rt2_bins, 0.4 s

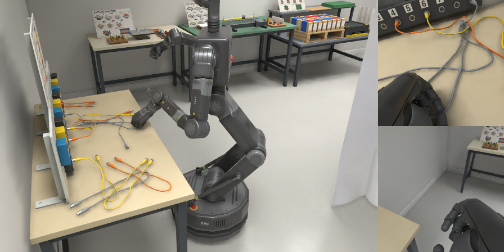R 428 -305 236, 43 36 -83, 64 -77 0, 12, tips 17 28 106, 17 66 108, 6 44 74, -10 40 66, -21 39 60. L 391 165 -4, 25 -28 -93, -75 -67 -1, 0, tips 18 -37 106, 19 -53 108, 6 -43 74, -10 -40 66, -21 -39 60. Base. Camera -183 1713 880, 16 -86 -48, -98 -17 -2

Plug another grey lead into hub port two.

0 128 128 128 128 128 128 222 128 128 128 128 128 128 128 128 128 128 128 128 128 128 128 96 164 129 128 128 107 255 129 126 128 129 130 127 128 128 128 128 128 128 128 128 128 128 128 128
